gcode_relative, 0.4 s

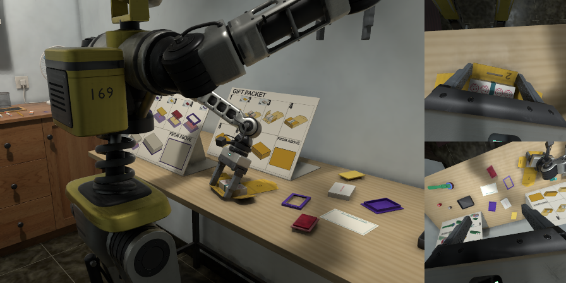R 463 -244 470, 0 0 -100, 0 100 0, 110. L 335 51 18, -47 12 -87, 25 97 0, 96. Base. Camera -330 -755 461, 60 76 -27, 78 -62 -1

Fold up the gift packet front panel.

T2 G91 G1 X2.4 Y-0.6 Z1.9 A2.4 B10.1 C0.2 S93.5
